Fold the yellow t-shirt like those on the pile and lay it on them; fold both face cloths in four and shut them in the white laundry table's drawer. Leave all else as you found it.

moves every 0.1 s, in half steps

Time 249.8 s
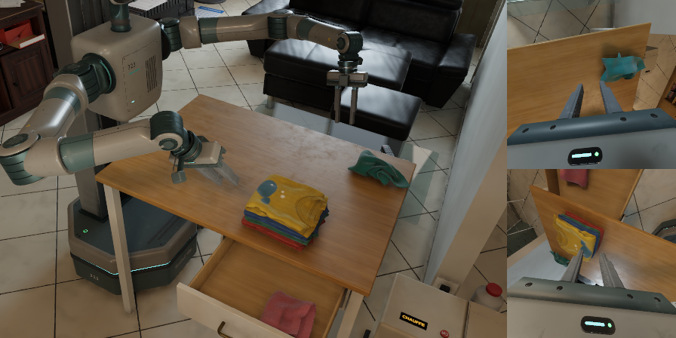C538 R494694485552577536417537541040e377667460 L591709586508594467588478458040e534659675

R499504629542512498500e489522498 L511518453502470503500
R502502633542512498500e492522498 L511518456503470505500
R504500636542512498500e499524498 L509518457503472505500
R505500638543512499500e502518499 L508520458502472506500
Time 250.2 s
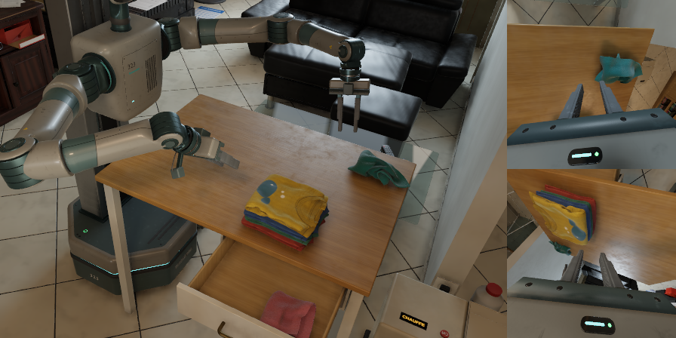C538 R494695505556567549420527554040e374670460 L594712578510595470595482473040e533659665

R506500642542512498500 L509522460502472503500
R507502644540512499500 L510524462502472503500
R506502639538510498500 L511522466502474503500
R504500633533510499500 L510520469501476504500
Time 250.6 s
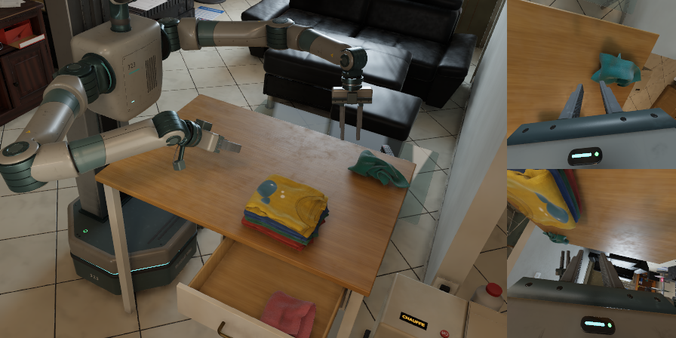C538 R495696527560555558425514564040e376672460 L595716572511596474598485487040e532660655

R503500620530508498500 L508518473499480503500
R502500608528508498500 L506516477501482502500
R502502591523506499500 L503512483501484502500
R501502575519504499500e531502503 L501510487501488502500
